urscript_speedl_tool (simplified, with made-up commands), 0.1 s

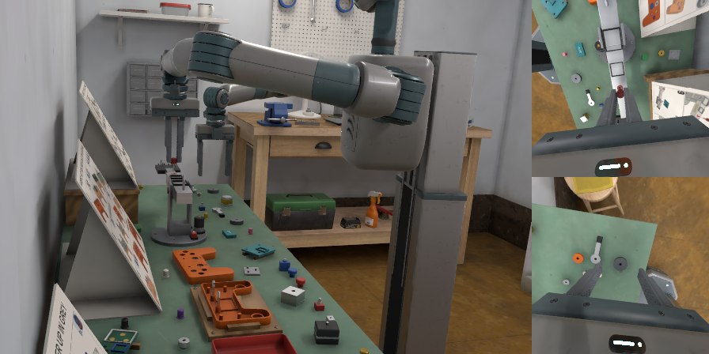R -157 431 1903, 0 100 0, 96 0 28, 84. L -240 314 1534, 0 100 0, -96 0 -29, 17. Base. Camera 503, 1 22 97, 100 -6 0

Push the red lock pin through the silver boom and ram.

right: speedl(in_tool([0.000, 0.000, 0.000, 0.00, 0.00, 0.00]), a=5)
right: rq_move(88)
left: speedl(in_tool([0.008, -0.011, 0.011, 0.00, 0.00, 0.00]), a=5)
left: rq_move(255)
set_base([0.000, 0.000, 0.00])
